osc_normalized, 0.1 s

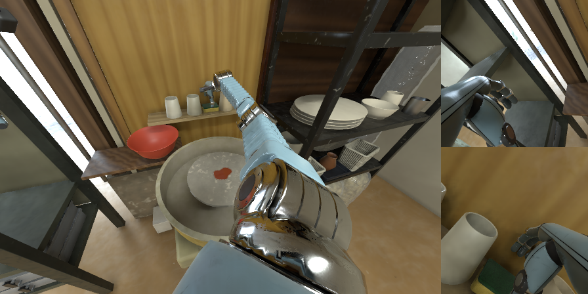R 515 -794 266, 13 -13 -98, 70 -69 18, 108, tips 16 27 126, 25 151 127, 7 151 127, -11 152 122, -28 154 105. L 600 -102 453, 0 0 -100, -100 0 0, 108, tips 16 -23 126, 25 -155 127, 6 -155 127, -11 -156 122, -28 -156 103. Camera 71 -77 580, 36 -70 -62, -89 -46 0

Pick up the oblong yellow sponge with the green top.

[-0.001, -0.002, 0.001, 0.000, 0.000, 0.000, -1.00, 0.000, 0.000, 0.000, 0.000, 0.000, 0.000, 0.000, 0.000, 0.000, 0.000, 0.000, 0.000, 0.000, 0.000, 0.000, 0.000, 0.000, 0.000, 0.000, 0.000, 0.000, -1.00, 0.000, 0.000, 0.000, 0.000, 0.000, 0.000, 0.000, 0.000, 0.000, 0.000, 0.000, 0.000, 0.000, 0.000, 0.000]
